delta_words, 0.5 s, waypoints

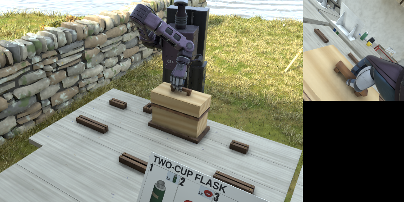R 144 664 1299, 0 100 -8, -41 -7 -91, 9, tips 13 27 104, 17 49 105, 4 48 105, -10 46 102, -22 44 91. Base. Camera 893, 0 49 87, 100 -1 0

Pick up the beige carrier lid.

R down 6 tipaway 0 close 9t500540476i499476487m500489495r501492496l501497499 B500500500
